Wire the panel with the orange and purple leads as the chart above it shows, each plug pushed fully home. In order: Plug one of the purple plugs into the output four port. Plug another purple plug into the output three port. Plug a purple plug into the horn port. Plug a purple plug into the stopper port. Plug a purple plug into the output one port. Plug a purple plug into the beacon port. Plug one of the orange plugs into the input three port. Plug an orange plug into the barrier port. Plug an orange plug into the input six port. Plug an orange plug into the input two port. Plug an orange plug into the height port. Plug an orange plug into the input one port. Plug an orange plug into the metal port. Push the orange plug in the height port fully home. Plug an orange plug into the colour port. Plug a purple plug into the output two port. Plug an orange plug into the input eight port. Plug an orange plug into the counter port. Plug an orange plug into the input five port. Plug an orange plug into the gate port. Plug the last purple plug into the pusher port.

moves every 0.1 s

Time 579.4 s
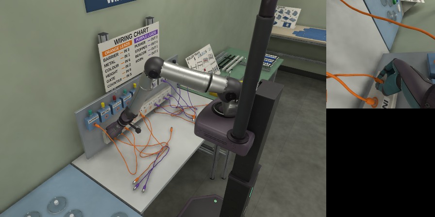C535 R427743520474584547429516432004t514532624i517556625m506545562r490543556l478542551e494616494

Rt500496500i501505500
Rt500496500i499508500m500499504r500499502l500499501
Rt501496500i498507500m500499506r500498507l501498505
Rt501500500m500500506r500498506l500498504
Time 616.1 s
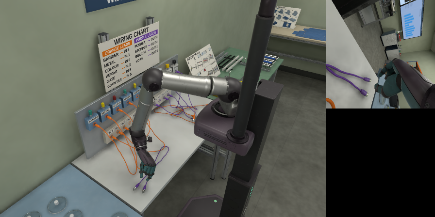C535 R478747448472582449581492442012t515528624i515566625m506543574r490540566l478539560e492622474

R501505500
hold
hold
hold
R501508496
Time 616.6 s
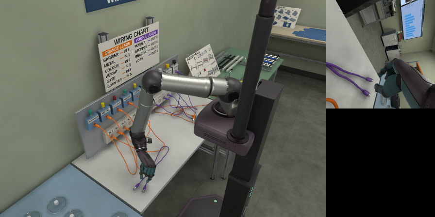C535 R478748448472582449581492442012t515528624i515566625m506543574r490540566l478539560e492623474

R500516492
R500525490500499500500
R500528491
R500526494
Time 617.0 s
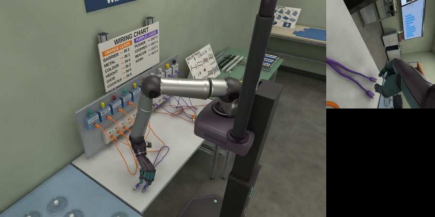C535 R478755445473582449582492443012t515528624i515566625m506543574r490540566l478539560e491630473

R501522496
R501514498
hold
Rt504499501
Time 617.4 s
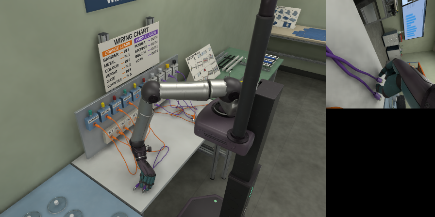C535 R478761444472582449582492443011t511529623i515566625m506543574r490540566l478539560e491635473

Ri500499500
Rt504503500i500495499m500500499r500500499l501500499
Rt504507499i501490498m500500497r500500497l501500497
Rt505514496i502484495
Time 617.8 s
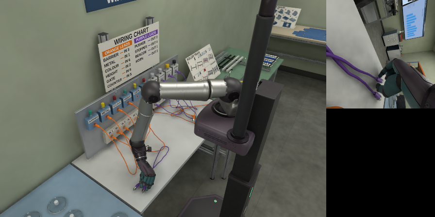C535 R477761444472581449582492443006t512532623i515562625m507543572r490540564l479539558e491635473

Rt506522493i504478492m500500497r500500497
Rt505520493i504479491m500500497r500500497l501500498
Rt504517494i504479491m500500497l501500498
Rt504517494m500500497r500500497l500500498
Rm500500497r500500497l500500498
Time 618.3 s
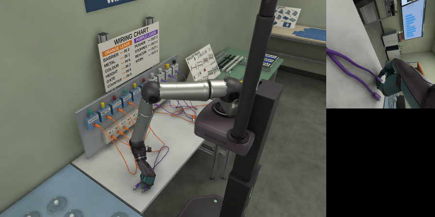C535 R478760443473581449582491443001t513536622i517560624m507544568r490540560l479539555e491635473

Rt503518493i503478491m500500497l500500498
hold
R502501503t504521492i504474489m500500497r500501498l500501498
R504491505501502501500t505523490i505472487m500501498
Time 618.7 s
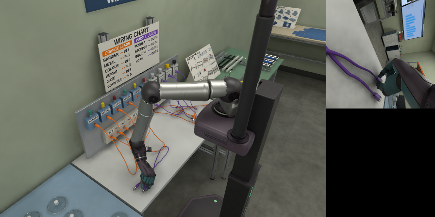C535 R478761444473581449582492443000t512536622i516559625m507544564r490540558l479540552e491635473

R506479508501503501500t505525490i505471486m500501498
R509463511501505501500t505526489i505472486r500501499l500501499
R511453514501506502500t504520493i503478491m500501499
R515452523501511502500t503512496i501487495m500501499r499501499l500501499
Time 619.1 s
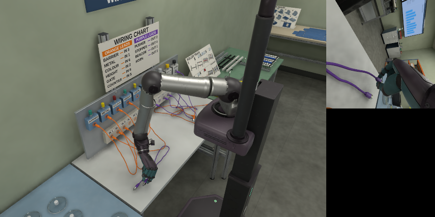C535 R480749448468582452578494438002t513535623i516558625m507545563r490541557l478541551e492624474

R520457532502515503500t503511497i502488496r499501499l500501499
R528466544503522504500r499502499
R536474552504527505500
R541479557505531506500r500501500
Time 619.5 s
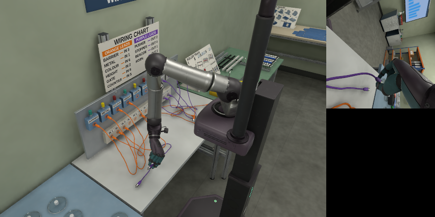C535 R489737463453581465559500419003t513534624i516558625m507546562r490543556l478542550e496608485

R542482559506532505500t502514495i503486495e514480548
R541483560507532505500t502517494i503483493e514485545
R539484560507532504500t502520493i503480492e515489543
R539485561507532503500t503523491i504478490e515494544
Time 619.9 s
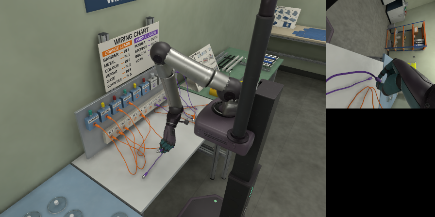C535 R501732485440580492524509403002t513535623i516558625m507545562r490543556l478542550e500602501

R538487562507531502500t503525489i505475488
R537490564507530502500t503523490i505476489
R535493565507528501500t503519493i504481492
R532495566507527501500t503521492i504477490
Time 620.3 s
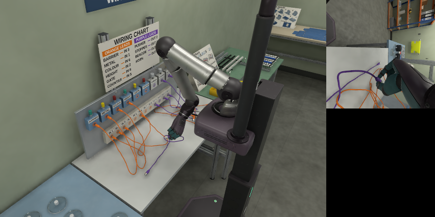C535 R513728508441578520490517402001t513536623i518558625m507545562r490543556l478542550e506602517

R528497566507525500500t503518493i503480491
R524499567507524500500t502511496i499488495
R522500568506523499500t504512496i501487495e518503527
R521501570506522499500t503512497i502489496
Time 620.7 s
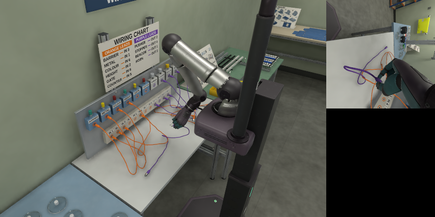C535 R521728532450576541463524410002t513535623i517558625m507545562r490543556l478542550e513602530

R520501572505521498500
R516502572505520498500t502512496
R511503571505519498500
R503505571504516499500t502514495i502487495
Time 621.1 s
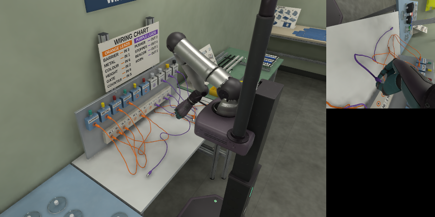C535 R526729558463574556444530423002t513535624i516558625m507545562r490543556l478542550e519603537

R496507573504514499500t502517494i503484494
R488509572503511499500t502520493i503481492
R482511570502508499500t503523491i504478490
R479511567502506499500t503525489i504475488
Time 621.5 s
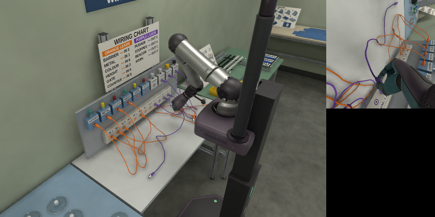C535 R522732583471573562435532431001t513535623i516558625m507545562r490543556l478542550e521606542

R479512563501504499500t504528487i505473486
R480512552501503499500
R482512541501502500500t505528487i505471485
R481513532
